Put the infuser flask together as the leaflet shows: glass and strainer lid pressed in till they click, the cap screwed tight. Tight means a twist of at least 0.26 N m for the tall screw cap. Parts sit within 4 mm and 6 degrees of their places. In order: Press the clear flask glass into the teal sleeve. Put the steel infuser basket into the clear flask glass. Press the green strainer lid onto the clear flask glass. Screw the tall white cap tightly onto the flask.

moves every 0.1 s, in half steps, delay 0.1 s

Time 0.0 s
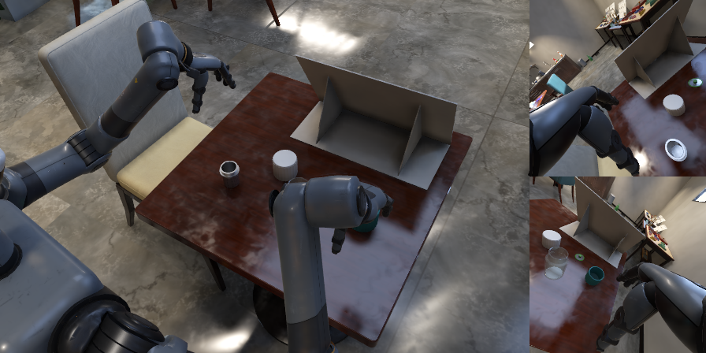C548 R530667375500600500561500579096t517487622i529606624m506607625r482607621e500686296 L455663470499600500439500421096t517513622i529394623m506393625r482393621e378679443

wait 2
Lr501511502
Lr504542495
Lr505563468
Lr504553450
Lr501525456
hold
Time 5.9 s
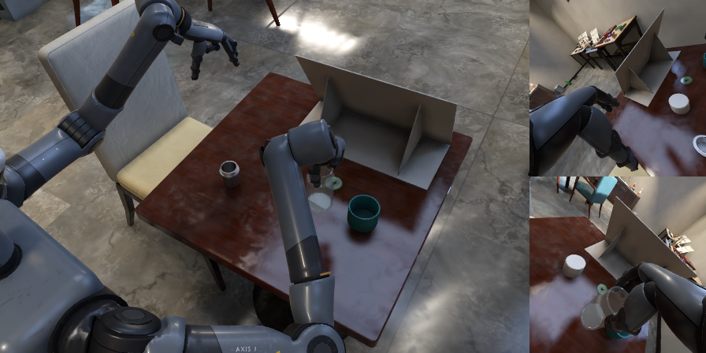C548 R521681422499600500540500591045t516515623i526578624m506577624r487540560e506677320 L456656488499600501415500447094t517509623i529398625m506398625r487460567e377668447

R587478490
R584488491
R565508494500502500500i499482497r500501499
R540522497
R519520499501502498500
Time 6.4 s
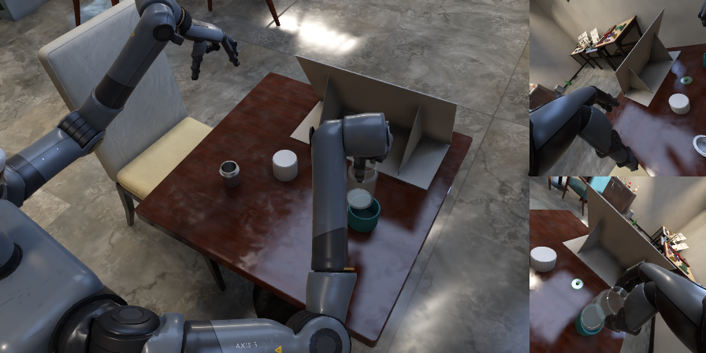C548 R544678420499600500543501590045t516515623i526578625m506577625r487542557e508672321 L456656488499600501415500447094t517509623i529398625m506398625r487460567e377668447

R505510498t504534491m500482495r500501499
hold
hold
hold
Rt504533492i499483497
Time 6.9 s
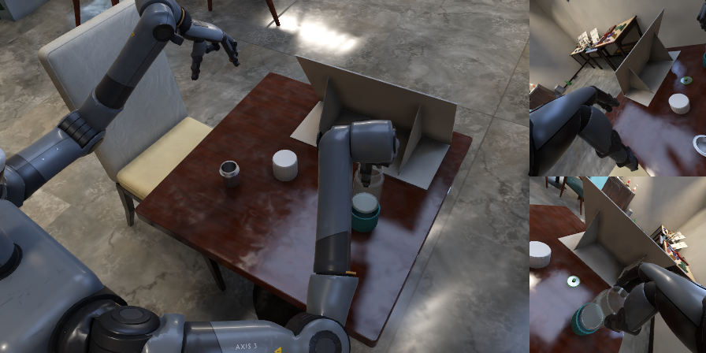C548 R546680419500600500543500590045t516515624i526578625m506577625r486543556e507673321 L456656488499600501415500447094t517509623i529398625m506398625r487460567e377668447

hold
hold
hold
R500512500
R500526500
R499532502
